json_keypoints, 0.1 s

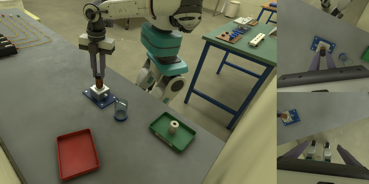R 372 -12 1103, 0 0 -100, 0 -100 0, 128. L 485 294 977, 0 0 -100, -84 55 0, 22. Base. Camera 589 918 1417, -33 -69 -64, -93 36 10
{"right": {"points": [372.2, -12.3, 1223.0, 372.3, 61.8, 1103.1, 372.2, -86.2, 1103.0]}, "left": {"points": [485.3, 293.6, 1097.2, 467.6, 305.2, 977.2, 503.1, 282.1, 977.2]}, "base": [0.0, 0.0, 0.000]}

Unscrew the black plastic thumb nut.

{"right": {"points": [372.2, -12.6, 1223.0, 372.3, 61.5, 1103.2, 372.2, -86.5, 1102.9]}, "left": {"points": [486.4, 292.7, 1097.2, 470.7, 293.7, 977.2, 502.3, 291.9, 977.2]}, "base": [-0.1, 0.0, 0.000]}
